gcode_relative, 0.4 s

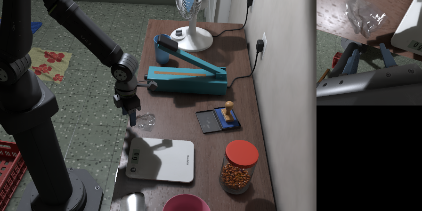R 396 243 880, 0 0 -100, 98 -19 0, 53. Camera 1104 -221 1759, -55 46 -70, 64 77 0

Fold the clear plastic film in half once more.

G91 G1 X-15.7 Y6.6 Z8.4 A-0.3 B0.1 C-14.1 S63.2
